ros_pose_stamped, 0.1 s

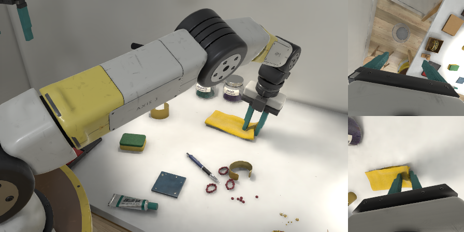R 753 -355 776, 1 17 -99, -5 -98 -17, 27. L 539 350 1023, 0 0 -100, 17 -99 0, 110. Camera -65 -533 1402, 71 39 -58, 48 -88 0
right_pose: {position: {x: 0.7533, y: -0.3552, z: 0.7763}, orientation: {x: -0.996, y: 0.026, z: -0.004, w: 0.084}}
right_gripper: {position: 0.0266}
left_pose: {position: {x: 0.5395, y: 0.3503, z: 1.0234}, orientation: {x: 0.996, y: 0.084, z: -0.002, w: 0.001}}
left_gripper: {position: 0.1100}

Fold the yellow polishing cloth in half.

right_pose: {position: {x: 0.7532, y: -0.3535, z: 0.7764}, orientation: {x: -0.996, y: 0.026, z: -0.003, w: 0.089}}
right_gripper: {position: 0.0246}
left_pose: {position: {x: 0.5396, y: 0.3503, z: 1.0233}, orientation: {x: 0.996, y: 0.084, z: -0.002, w: 0.002}}
